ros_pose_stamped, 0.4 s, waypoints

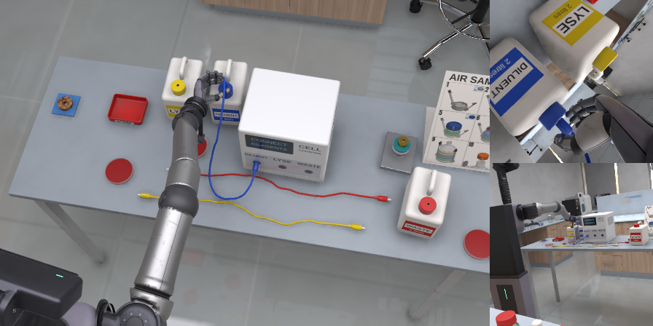R 771 -329 1031, 47 -84 -27, 84 52 -14, 31, tips 12 18 104, 18 61 105, 3 61 106, -11 60 102. Base. Camera -174 -448 2538, 42 4 -91, -3 -100 -6
pose: {position: {x: 0.7715, y: -0.3289, z: 1.0307}, orientation: {x: 0.353, y: 0.715, z: -0.342, w: 0.498}}
gripper: {position: 0.0308}
thumb: {thumb_x: 0.0123, thumb_y: 0.0176, thumb_z: 0.1043}
index: {index_x: 0.0179, index_y: 0.0612, index_z: 0.1051}
middle: {middle_x: 0.0032, middle_y: 0.0607, middle_z: 0.1055}
ring: {ring_x: -0.0108, ring_y: 0.0598, ring_z: 0.1022}
base: {forward: 0.0000, left: 0.0000, turn_left: 0.000}

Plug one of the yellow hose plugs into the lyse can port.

pose: {position: {x: 0.7606, y: -0.3102, z: 1.0307}, orientation: {x: 0.353, y: 0.715, z: -0.341, w: 0.498}}
gripper: {position: 0.0310}
thumb: {thumb_x: 0.0129, thumb_y: 0.0174, thumb_z: 0.1041}
index: {index_x: 0.0180, index_y: 0.0609, index_z: 0.1051}
middle: {middle_x: 0.0033, middle_y: 0.0609, middle_z: 0.1055}
ring: {ring_x: -0.0109, ring_y: 0.0613, ring_z: 0.1023}
base: {forward: -0.0001, left: 0.0000, turn_left: 0.000}
